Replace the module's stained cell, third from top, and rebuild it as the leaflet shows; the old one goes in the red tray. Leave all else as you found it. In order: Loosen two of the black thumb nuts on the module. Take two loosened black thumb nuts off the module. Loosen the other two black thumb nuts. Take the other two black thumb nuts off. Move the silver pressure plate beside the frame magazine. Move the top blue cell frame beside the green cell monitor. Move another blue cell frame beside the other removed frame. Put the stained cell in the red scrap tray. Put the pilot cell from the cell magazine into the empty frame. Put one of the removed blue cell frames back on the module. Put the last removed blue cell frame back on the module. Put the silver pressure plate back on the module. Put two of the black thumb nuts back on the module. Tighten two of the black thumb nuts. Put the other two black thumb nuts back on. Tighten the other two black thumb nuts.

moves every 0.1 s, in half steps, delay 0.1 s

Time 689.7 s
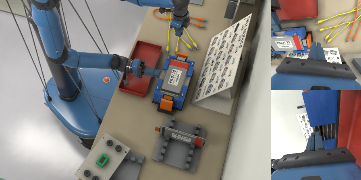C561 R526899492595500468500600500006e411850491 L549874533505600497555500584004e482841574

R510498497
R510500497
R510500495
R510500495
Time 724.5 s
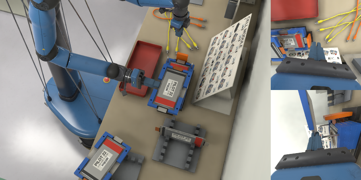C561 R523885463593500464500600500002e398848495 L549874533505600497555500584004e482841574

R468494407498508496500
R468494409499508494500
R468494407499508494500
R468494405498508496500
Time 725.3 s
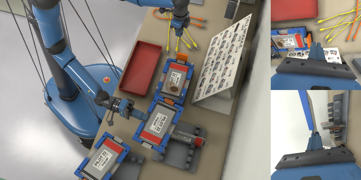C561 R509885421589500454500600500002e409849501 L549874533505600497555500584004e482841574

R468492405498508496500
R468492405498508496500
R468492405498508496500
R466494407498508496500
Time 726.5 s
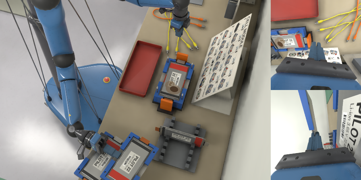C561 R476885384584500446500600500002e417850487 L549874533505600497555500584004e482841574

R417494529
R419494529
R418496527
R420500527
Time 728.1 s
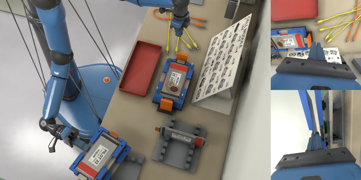C561 R446895394584498445502600499002e415850489 L549874533505600497555500584004e482841574

R500498502
R500502502
R498506502
R498508502498502496500
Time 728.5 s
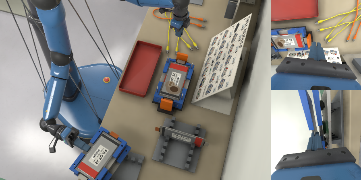C561 R446897394584498445502600499002e415850488 L549874533505600497555500584004e482841574

R500508502
R500506502498500498500
R500502500
R500498502498500498500
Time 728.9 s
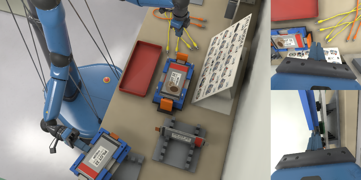C561 R446899394583498445502600499002e415850486 L549874533505600497555500584004e482841574

R500496502
R498498502498500498500
R498500502500500502514
R500498502500500502510
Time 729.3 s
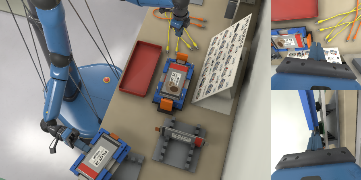C561 R446899394583499445500600500002e415850487 L549874533505600497555500584004e482841574

R500500502
hold
hold
hold
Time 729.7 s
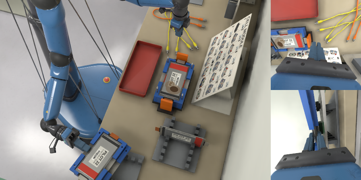C561 R446899394583499445500600499012e415850487 L549874533505600497555500584004e482841574

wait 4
R500500500
hold
hold
R496500502 L500506484500512500540
R491500507 L500516464500528498540
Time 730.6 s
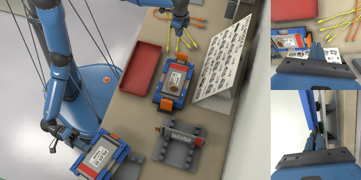C561 R446900395583499445500600499012e415850487 L549874531504600497558500581004e483841574

R481500512 L499528436502548498540
R474500517 L496538410504568500540
R470498519 L491542396504580502540
R472494517500500498533 L486542391504586504540
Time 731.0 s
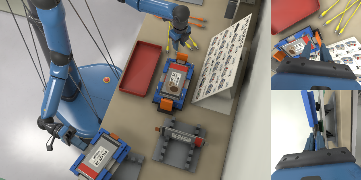C561 R441899398583499445500600499012e415850489 L548882513503600498589498545047e486837565

R479478512 L484540391504586504540
R489462507498500498500 L485540395502584502533
R505440493495502492500 L487540413500574500500
R522422480493504487500 L487538435500558500500
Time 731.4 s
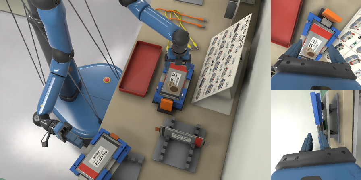C561 R438891399583496444503600497040e417850493 L545892491500600500599500484094e491826550

R542422463492508483500 L492532463500534500500
R559430451494514481500 L498526484498514500500
R574448442498518484500 L502516498498504500500
R582468439505522487500 L500506500
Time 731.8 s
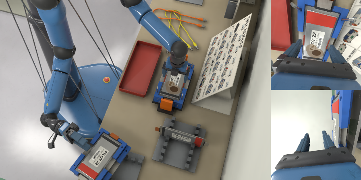C561 R451876389576484437515599493045e417850496 L544898486500600500595500468094e493821545

R588486440515526492500 L500502500
R592500444524526499500
R597512451530524503500
R600522461537524506500
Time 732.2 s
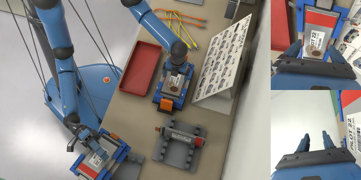C561 R471875376563494422517598506045e416850494 L544898486500600500595500469094e493821545

R602530473541524508500
R603532481541524508500
R604536493543526507500
R605538505545528505500
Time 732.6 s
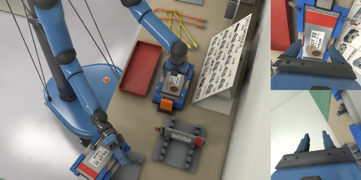C561 R494882371546522414516593533045e422849485 L544898486500600500595500469094e493821545

R602538515547528505500
R593532524549530505500
R584526537551528507500
R575518546553524506500
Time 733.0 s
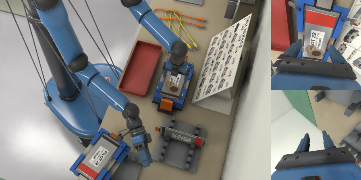C561 R515889377526554420524577559045e438845474 L544898486500600500595500469094e493821545

R566510555553520506500
R559502562555518508500
R555494566555512508500
R554488569555508508500
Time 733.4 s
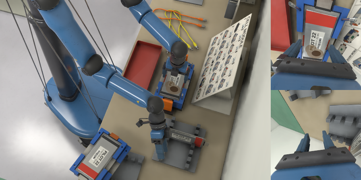C561 R529890390513583445530549582045e455837467 L544898486500600500595500469094e493821545

R550484573555504508500
R547480577555504508500
R538480576551504511500
R532482571545502511500
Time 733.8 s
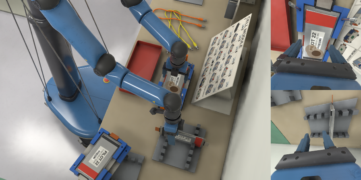C561 R540886407506598482531515594045e469826460 L544898486500600500595500469094e493821545

R520490552533502508500
R507498531521502506500
R501506512510500503500
R498510502
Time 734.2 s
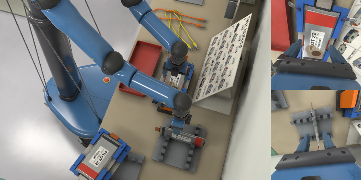C561 R543885416500600500531500595045e474820457 L544898486500600500595500469094e493821545

R498508498
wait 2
R500500500
hold
R500500500
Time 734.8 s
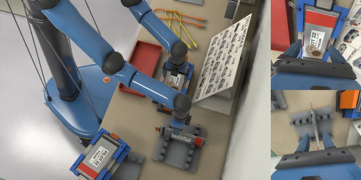C561 R543887415501600500531500595045e474820457 L544898486500600500595500469094e493821545

hold
hold
L498500500
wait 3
L500500500
L500504500
L500508500
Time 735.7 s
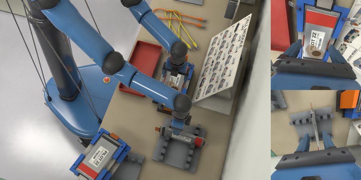C561 R543887415501600500531500595045e474820457 L544899486500600500595500469094e493821545

L500510500
L500512500
L500514500
L500514500
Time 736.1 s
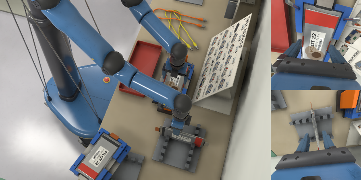C561 R543887415501600500531500595045e474820457 L544901486500600500595500469094e494820544

L500514500
L500510500
L500506500
hold
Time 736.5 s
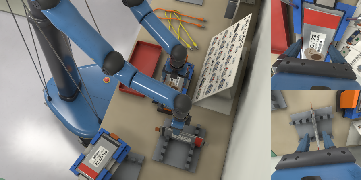C561 R543887415501600500531500595045e474820457 L544904486500600500595500469094e495818543

hold
L498500502500500500460
L498500502500500500460
L500500500500500500460
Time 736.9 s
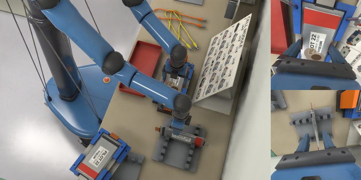C561 R543887415501600500531500595045e474820457 L544904486500600500595500469094e494819543

hold
L498500500500502500490
L498500500500502500490
L500500500500500500490
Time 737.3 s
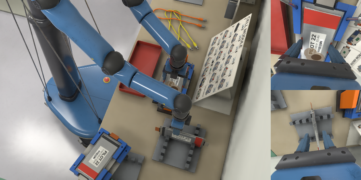C561 R543887415501600500531500595045e474820457 L544904486500600500595500468090e494819543

hold
hold
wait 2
L500498500
L500494500
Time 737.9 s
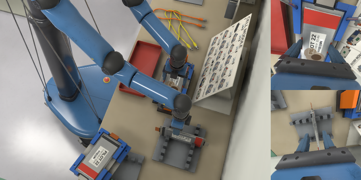C561 R543887415501600500531500595045e474820457 L544904486500600500595500468090e494818543

L500486500
L500476500
L498466500
L498454500
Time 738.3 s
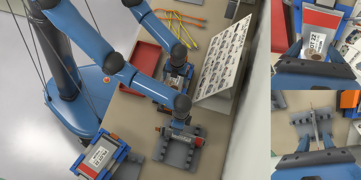C561 R543887415501600500531500595045e475820457 L544900486500600500595500468090e493821545

L498446500
L500442500
L492446505
L483452514
